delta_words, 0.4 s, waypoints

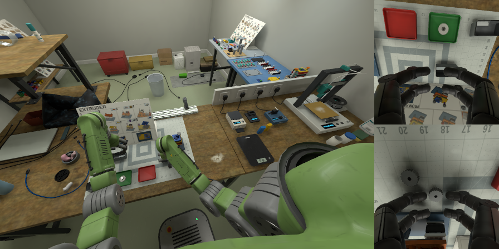R -112 780 359, -5 98 18, -97 0 -23, 32, tips 18 -24 130, 18 24 131, -18 20 129, -18 -21 130. L -385 650 334, 0 100 0, -96 0 -28, 22, tips 18 19 131, 18 -19 130, -18 -19 130, -18 18 130. Base. Camera 787, 0 78 63, 100 0 0

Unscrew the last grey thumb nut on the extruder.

R up 14 tipaway 0 close 4t500502500i500499499m500501501r500499500 L right 0 tipaway 0 close 1t500500499i500500500m500500500r500500500 B500500500
